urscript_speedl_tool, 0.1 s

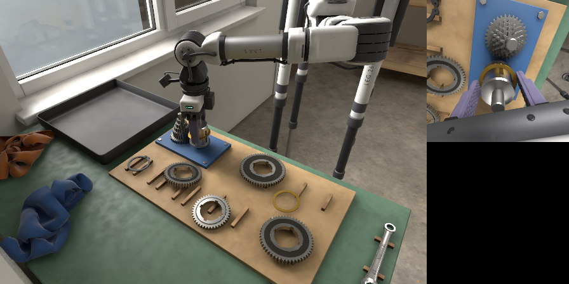R -53 467 640, 1 100 0, 21 0 98, 60. Camera 545, -2 62 78, 100 3 0

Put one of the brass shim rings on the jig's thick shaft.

speedl(in_tool([0.002, -0.001, 0.027, 0.00, 0.00, 0.00]), a=5)
rq_move(146)
